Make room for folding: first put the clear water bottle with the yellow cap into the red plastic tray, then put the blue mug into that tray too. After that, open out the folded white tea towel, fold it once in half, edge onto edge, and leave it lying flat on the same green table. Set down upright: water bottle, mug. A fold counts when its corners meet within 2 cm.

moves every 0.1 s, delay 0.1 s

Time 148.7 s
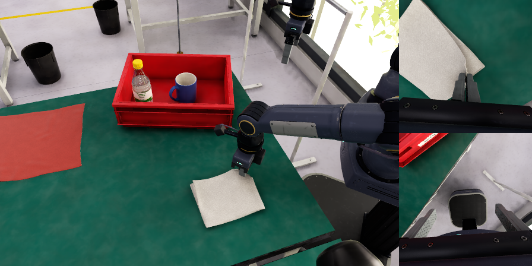C548 R574644467500600500545500589110e651572479 L533689377499600500548500588002e590592337

hold
L501498500
hold
hold
R501500497 L501498499
R500500494500499501496 L501496498499500500500
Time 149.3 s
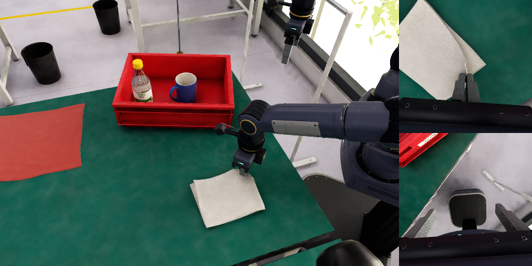C548 R574644466500600500545500589110e650572479 L533688376499600500548500588002e591592337

R500500491500498501500 L502495497
R500501489500497500493 L502494497
R499502485500496501500 L502493495
R498503482501496501496 L502491494
R497504479501496501500 L503490492
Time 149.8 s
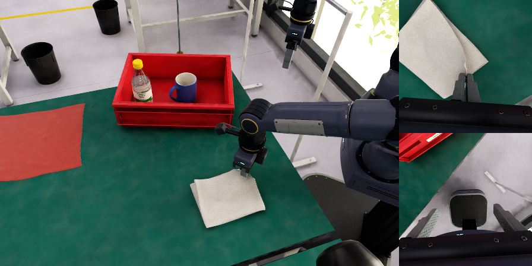C548 R573645459499600501539500592099e649572476 L533684373499600499548501588002e593590337

R495504476500495502496 L503489491500499500500
R495504475500494502500 L503488491
R495505476501494502496 L503489491
R494505475501494502500 L504490490500499500500
R493505474500494503497 L504491490
